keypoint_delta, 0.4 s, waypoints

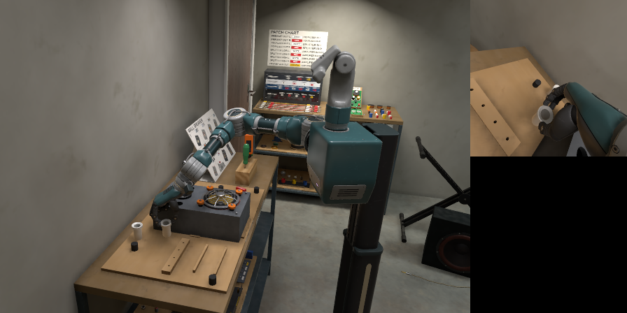R -233 739 1195, 0 100 0, -99 0 -12, 33, tips 15 21 124, 24 69 126, 6 69 125, -10 40 64, -21 39 57. Base. Camera 836, 1 37 93, 100 -2 0

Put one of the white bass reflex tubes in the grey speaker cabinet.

R500496500485501498515501502t502515497i499490498m500494498r500500496l501501497 B500500500
